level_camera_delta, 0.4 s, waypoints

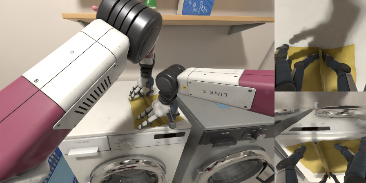R 109 339 349, 3 96 27, -99 7 -13, 80, tips 0 -49 145, 23 103 129, 0 48 146, -23 100 131. L 45 340 566, -2 98 17, 99 -1 14, 1, tips 0 12 143, 23 -88 140, 0 -7 145, -23 -88 140. Camera 1210, 0 48 88, 100 0 0

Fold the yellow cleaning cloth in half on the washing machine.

R495502502500492499476t500505500i500490509m500491501r500494505 L500501500500500500499t500499500i500500500m500501500r500500500
